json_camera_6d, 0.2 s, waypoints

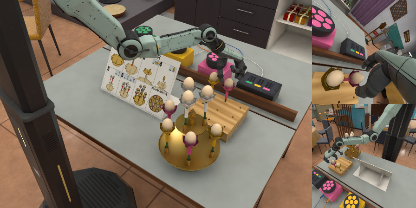R 350 -126 1439, 10 91 40, 94 -21 25, 66, tips 19 14 149, 31 98 150, 8 99 150, -13 49 79. Base. Camera 1060, 0 -75 -66
{"arm": {"position": [0.350, -0.126, 1.439], "rotation": [-0.313, -0.355, 0.881, 0.945, -0.211, 0.251], "gripper": 0.066, "thumb": [0.019, 0.014, 0.149], "index": [0.031, 0.098, 0.150], "middle": [0.008, 0.099, 0.150], "ring": [-0.013, 0.049, 0.079]}, "base": [0.000, 0.000, 0.000]}

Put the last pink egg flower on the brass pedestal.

{"arm": {"position": [0.349, -0.113, 1.450], "rotation": [-0.311, -0.358, 0.881, 0.945, -0.217, 0.246], "gripper": 0.066, "thumb": [0.019, 0.013, 0.149], "index": [0.031, 0.098, 0.150], "middle": [0.008, 0.099, 0.150], "ring": [-0.013, 0.049, 0.079]}, "base": [0.000, 0.000, 0.000]}
